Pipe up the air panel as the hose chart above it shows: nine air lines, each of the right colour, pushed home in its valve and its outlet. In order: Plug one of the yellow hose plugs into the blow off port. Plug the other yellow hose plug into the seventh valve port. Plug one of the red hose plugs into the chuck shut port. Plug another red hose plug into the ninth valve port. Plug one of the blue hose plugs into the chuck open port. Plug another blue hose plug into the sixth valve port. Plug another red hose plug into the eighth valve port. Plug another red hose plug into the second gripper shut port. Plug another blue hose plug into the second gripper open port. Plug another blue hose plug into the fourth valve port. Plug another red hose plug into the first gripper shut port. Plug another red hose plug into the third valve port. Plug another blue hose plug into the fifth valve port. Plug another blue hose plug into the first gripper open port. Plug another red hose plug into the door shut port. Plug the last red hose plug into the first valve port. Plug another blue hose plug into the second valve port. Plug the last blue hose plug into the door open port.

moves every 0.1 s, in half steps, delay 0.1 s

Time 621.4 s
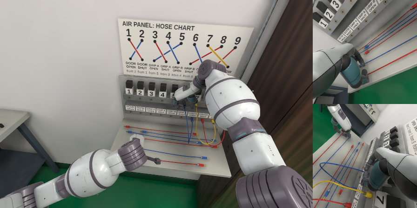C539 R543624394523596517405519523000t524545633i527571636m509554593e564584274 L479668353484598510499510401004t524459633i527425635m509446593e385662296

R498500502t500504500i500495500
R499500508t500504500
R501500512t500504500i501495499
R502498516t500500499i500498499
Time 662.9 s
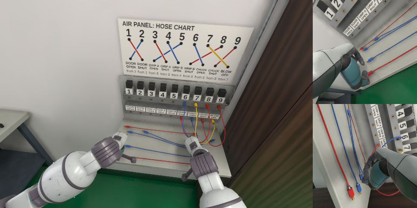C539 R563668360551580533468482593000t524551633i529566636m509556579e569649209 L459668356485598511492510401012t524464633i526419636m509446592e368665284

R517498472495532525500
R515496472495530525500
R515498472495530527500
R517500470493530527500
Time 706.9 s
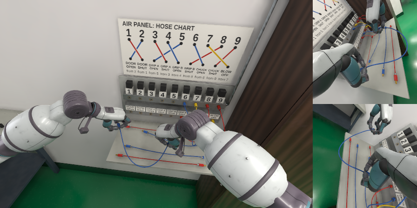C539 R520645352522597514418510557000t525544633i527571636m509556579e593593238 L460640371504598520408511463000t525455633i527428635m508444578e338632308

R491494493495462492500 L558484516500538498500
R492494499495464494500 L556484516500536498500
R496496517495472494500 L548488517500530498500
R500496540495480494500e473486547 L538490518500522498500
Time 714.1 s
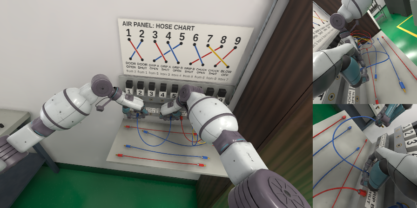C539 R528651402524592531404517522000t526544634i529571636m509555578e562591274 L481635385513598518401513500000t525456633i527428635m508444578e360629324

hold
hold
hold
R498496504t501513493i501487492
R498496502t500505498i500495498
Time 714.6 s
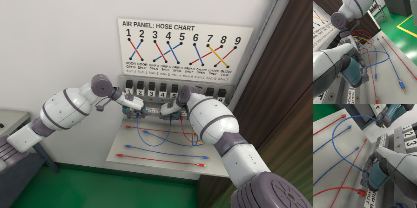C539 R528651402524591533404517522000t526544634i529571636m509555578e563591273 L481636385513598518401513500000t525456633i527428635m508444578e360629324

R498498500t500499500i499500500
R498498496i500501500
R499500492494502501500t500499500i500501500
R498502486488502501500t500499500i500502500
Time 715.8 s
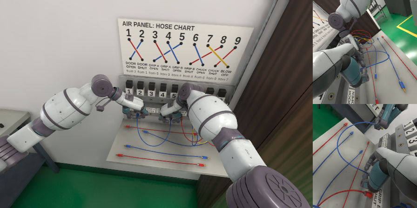C539 R528652396523596517404518523004t525540633i527576635m509553588e560589276 L481636385513598517401513500000t525456633i527428635m508444578e360629324

Rt499502500i499498500
R500500502t500505500i500495500
hold
Rt500504500i500495500
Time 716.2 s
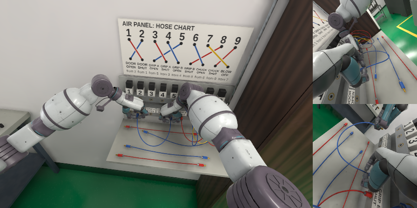C539 R528651396523596517404519523002t524542633i527574636m509554592e560589276 L481636385513598517401513500000t525456633i527428635m508444578e360629324

Rt500503500i501495500
Rt500503500i501495500
Rt500504500i501496500
Rt500504500i501495499
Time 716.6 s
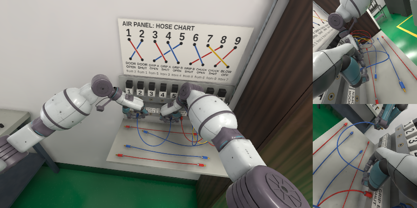C539 R528651396523596517404519523000t524547633i528568636m509554592e560589276 L481636385513598517401513500000t525456633i527428635m508444578e360629324

Rt500504500i501495499
Rt500505499
Rt500503498i500496498
Rt501507495i501493495m500500496
Rt501510494i501490494
hold
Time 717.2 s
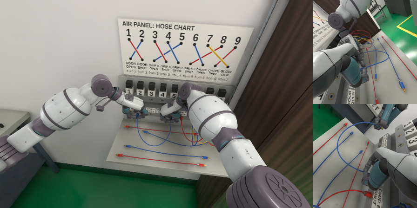C539 R528651396523596517404519523000t524548634i528566636m509554592e560589276 L481636385513598517401513500000t525456633i527428635m508444578e360629324

R500500502m500500496
Rm500500496
R498500504m500500496
R499500508m500500496
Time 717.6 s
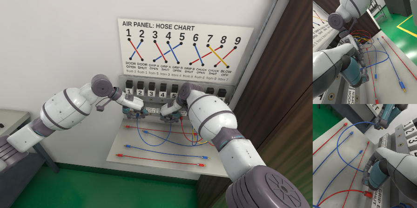C539 R528651396523596517404519523000t524548634i528565636m509555586e560589276 L481636385513598517401513500000t525456633i527429635m508444578e360629324

R502498514m500500496
R502498518m500500496
R502498522500500500500m500500497
R503500526m500501497
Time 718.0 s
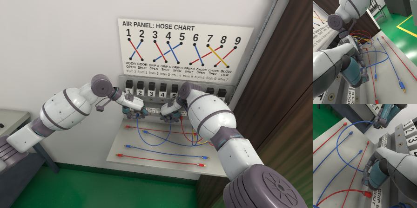C539 R528651397523596517404518523000t525548634i528565636m509555581e558589277 L481635384513598518401513500000t525456633i527428635m508444578e360629324

R503500526
hold
R504500520
hold
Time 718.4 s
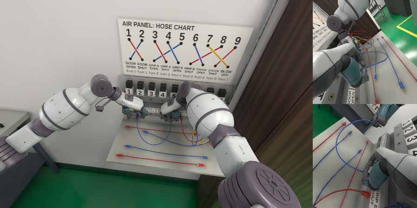C539 R528651399523596517404519523000t525547634i528564636m509556578e556589279 L480635384513598518401513500000t525456633i527429635m508444578e360629324

hold
R504500518i502492495
R504500516t500507496i501496496m500499503
R503500512t500500498i500504498m500499507
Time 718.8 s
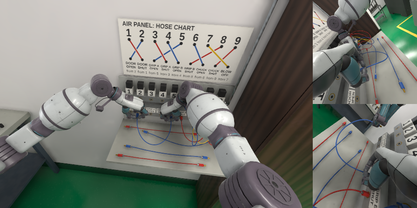C539 R528651399523596517404519523000t525547634i528565636m509556578e556589279 L480635384513598518401513500000t525456633i527429635m508444578e360629324

R501500506t499495500i498510500m499499512
R500494500t499494500i498510500m499500511
R497488494t499493501i498510502
R493480489t500497500e515484494 Lt499496499
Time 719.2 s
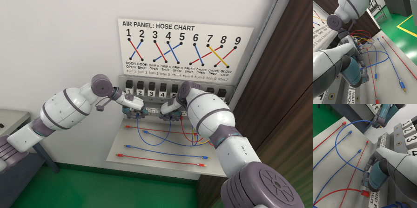C539 R528650399523596517404519523000t524543633i527573635m508554591e558589278 L480636385513598517401513500000t525456633i527429635m508444578e360629324

R486472479t500499500i500501500m500500501
R482468462i500499500m500500501
R479478438
R489490415i500499500
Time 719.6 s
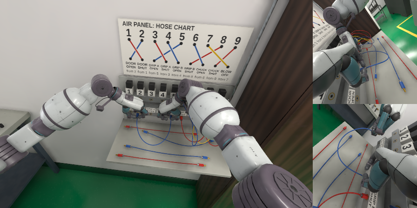C539 R525645393523596517405519523004t524541633i526576635m508554593e563586275 L480636385513598517401513500000t524456633i527428635m508444578e360629324

R499496400e580508425
R508500390498502500500
R512500392498504502500
R518504407500512504500
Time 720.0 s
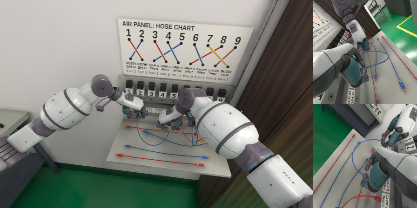C539 R525644373524595517405520524004t524541633i526576635m508554593e578588260 L481636385513598517401513500000t524456633i527428635m508444578e360629324

R524510429501520506500
R531516450503530506500
R535518466505536506500e536506440
R537518474505538506500e532504442
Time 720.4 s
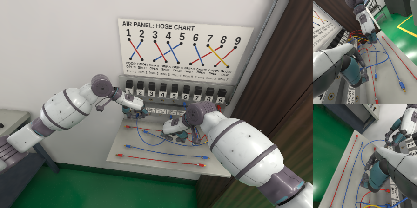C539 R530646359524596516410516540004t524541633i526576635m508554593e589591245 L481636385513598517401513500000t524456633i527428635m508444578e360629324

R537518474505538508500e528508445
R537520472507538507500
R537518474507540505500 L502498500
R538516476507540505500 L506488501
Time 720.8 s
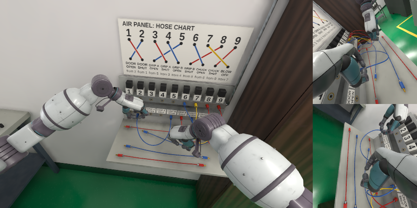C539 R538650354524596513424510564004t524541633i526576635m508554593e595592233 L480636385513598517401513500000t524456633i527428635m508444578e360629324

R535518474507540505500 L512478501
R535518474509538505500 L520460502
R537518474509538505500 L530444503
R537518474507538505500 L541432506
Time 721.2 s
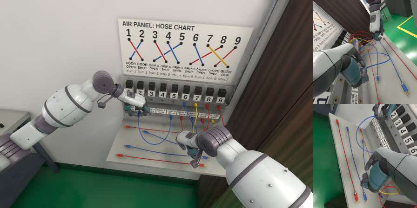C539 R545654348523597511444504583004t524541633i526576635m508554593e599596222 L483630385513598518401513500000t524456633i527428635m508444578e363627326

R537520474507540505500 L549434505
R538520476507540505500e508516459 L557444508
R538518476506540503500 L565462509
R537518474506540503500 L572480512
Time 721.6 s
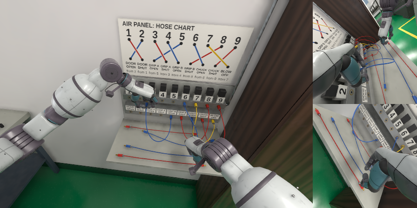C539 R553658343521597509470498595004t524541633i526576635m508554593e601600213 L494618386512598517401513500000t524456633i527428635m508444578e374622333

R535518474507538505500 L576490516
R537518474507538505500 L568504519500500500500
R537520474506540503500 L555514522498500500500t501495498i501506497
R534518476506538503500 L533526527496500500500t501494497i502507496
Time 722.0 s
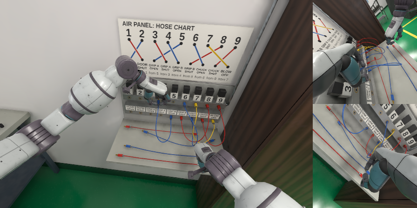C539 R561662337520598507498493600004t524541633i526576635m508554593e601604205 L508617390512598517401512500000t524456633i527428635m508444578e388620337

R532516478506534503500 L517534528494502499500t501493497i502508496
R524512483504526502500 L507536529492502499500t500494497i501507496
R515508488502518502500 L505534528492500501500t500493497i501508496
R508504495500510500500 L502526522t500492496i501509495
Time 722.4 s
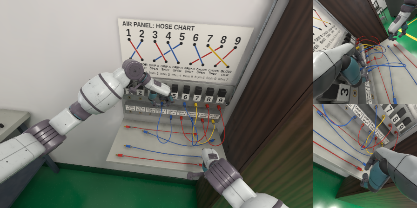C539 R566665333519598507520490597004t524541633i526576635m508554593e600608199 L512623395512599511401512500000t525455633i527429635m508444578e394620338

L502518514498500500500t501493497i502508496
L501510506
hold
hold
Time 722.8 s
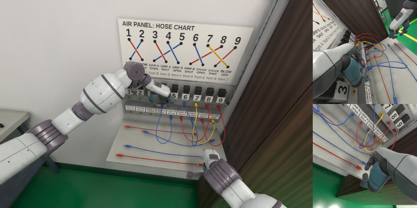C539 R567665333519598506523490597004t524541633i526576635m508554593e600609199 L513627398512599509401512500000t525455633i528429635m508444578e396620338

hold
hold
L500496504
L501494508
L501494510t500494498i500506497
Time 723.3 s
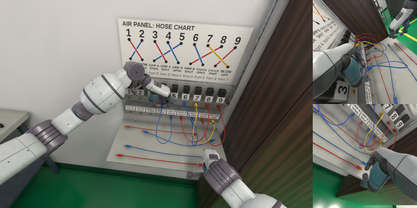C539 R567665333519598506523490597004t524541633i526576635m508554593e600609199 L513627398511599509401511500000t525455633i528429635m508444578e396620338

L501498508498500500500t500496499i500504498
hold
Lt500496498i501505497
L498496502t500495497i501506496
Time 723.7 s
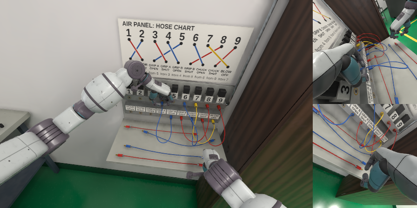C539 R567665333519598506523490597004t524541633i526576635m508554593e600609199 L513626399511599508401511500000t525455634i527429636m508444578e397619338

L498494502t500494497i501507496
L496494502t500493497i501508496
L496494502t501492496i502508495
L498498504t501491496i502509495
